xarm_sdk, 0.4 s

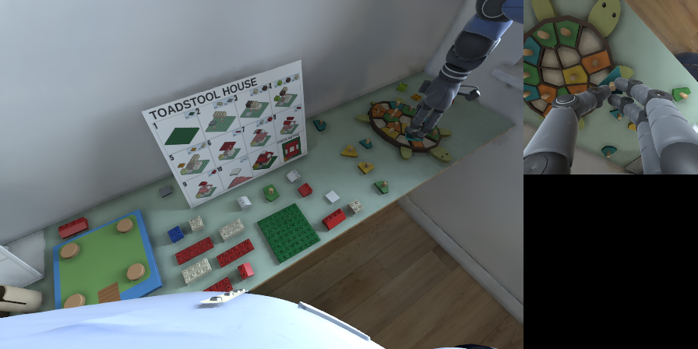R 767 -341 94, -1 0 -100, -98 21 1, 0, tips 0 -11 177, 15 15 179, -15 6 176. Base. Camera 127 9 612, 56 13 -82, 22 -97 -1
arm.set_servo_cartesian([766.8, -341.2, 93.9, 179.6, -0.2, -102.1])
arm.set_gripper_position(0)
arm.move_thumb(0.0, -10.7, 176.5)
arm.move_index(15.2, 15.0, 178.9)
arm.move_middle(-15.2, 5.5, 176.1)
base.move(0.0, 0.0, 0.0)

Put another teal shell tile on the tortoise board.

arm.set_servo_cartesian([790.9, -342.6, 85.1, 180.0, -0.2, -118.4])
arm.move_thumb(0.0, -3.1, 173.6)
arm.move_index(15.2, 4.1, 174.9)
arm.move_middle(-15.2, 5.2, 176.0)
base.move(-0.1, 0.1, 0.0)
